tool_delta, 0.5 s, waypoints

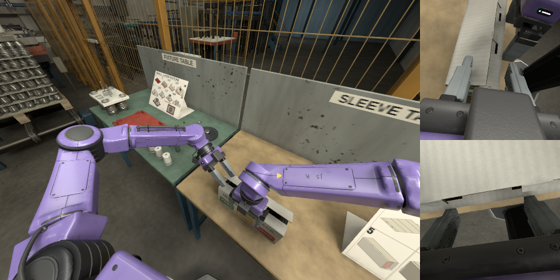R 123 529 219, 1 100 1, 76 0 -65, 94. L 67 480 324, 60 57 -55, -64 -6 -76, 50. Base. Camera 1481, 0 66 75, 100 0 0

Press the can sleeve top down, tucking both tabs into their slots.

R500500500500500500500 L494503504499500500499 B500500500
